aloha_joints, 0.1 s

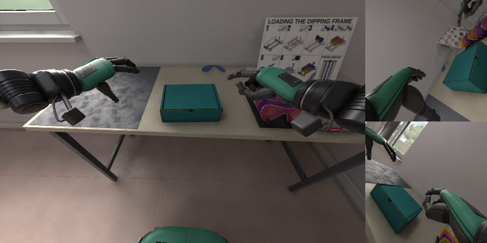R joints 47 83 -33 139 44 -31 45, 510 -150 161, 50 30 -81, 69 42 58, 0, tips 32 78 95, 29 110 121, 5 41 64, -10 37 59, -22 38 55. L joints 80 90 -67 131 48 -18 28, 549 215 164, 63 -17 -76, -57 56 -60, 96, tips 15 12 123, 21 -106 124, 4 -106 125, -13 -107 122, -28 -105 102. Torso joints 156. Base. Head 3 34. Camera 192 5 391, 67 5 -74, 6 -100 -1
[1.391, 1.571, -1.173, 2.290, 0.839, -0.310, 0.480, 1.00, 0.015, 0.012, 0.123, 0.021, -0.106, 0.124, 0.004, -0.106, 0.125, -0.013, -0.107, 0.122, -0.028, -0.105, 0.102, 0.828, 1.449, -0.573, 2.432, 0.763, -0.541, 0.793, 0.00, 0.032, 0.078, 0.095, 0.029, 0.110, 0.121, 0.005, 0.041, 0.064, -0.010, 0.037, 0.059, -0.022, 0.038, 0.055, 0.156, 0.000, 0.000, 0.000, 0.058, 0.594]

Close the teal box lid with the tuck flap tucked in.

[1.382, 1.659, -1.141, 2.272, 1.018, -0.249, 0.381, 1.00, 0.015, 0.012, 0.123, 0.021, -0.105, 0.124, 0.004, -0.106, 0.125, -0.012, -0.106, 0.122, -0.028, -0.104, 0.102, 0.856, 1.518, -0.530, 2.409, 0.832, -0.524, 0.807, 0.00, 0.032, 0.078, 0.095, 0.029, 0.110, 0.121, 0.005, 0.041, 0.064, -0.010, 0.038, 0.059, -0.022, 0.037, 0.055, 0.156, 0.000, 0.000, 0.000, 0.060, 0.593]
